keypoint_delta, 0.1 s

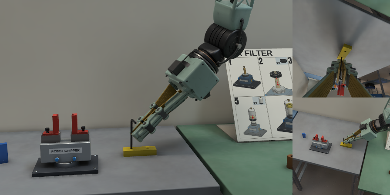R -16 273 904, -68 70 -20, 35 7 -94, 4. Camera 336, 0 20 98, 100 0 0

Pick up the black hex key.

R500500500488498532512502468
